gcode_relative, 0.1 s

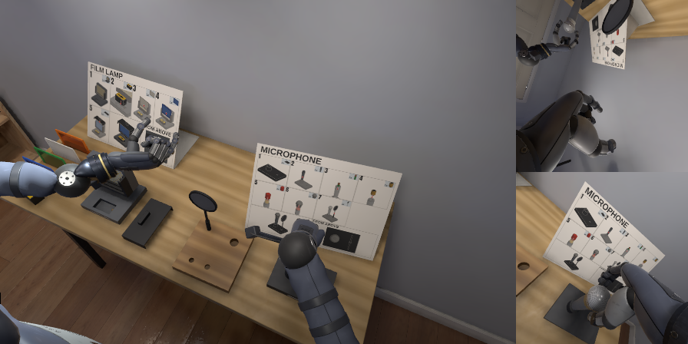R 517 -188 998, 0 -1 -100, 100 4 -1, 59, tips 15 9 124, 24 83 125, 6 83 126, -10 42 58, -22 41 52. L 558 200 1221, 95 0 31, -12 92 36, 39, tips 16 -10 124, 15 -84 125, 6 -43 74, -10 -40 66, -22 -40 59. Camera 136 -241 1776, 57 25 -78, 41 -91 1

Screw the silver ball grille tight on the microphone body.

T1 G91 G1 X0.0 Y0.0 Z0.0 A0.0 B0.0 C11.0 S61.0
T1 M100 (ring) 0.0 -0.8 2.0
T1 M100 (little) 0.4 -0.5 1.2
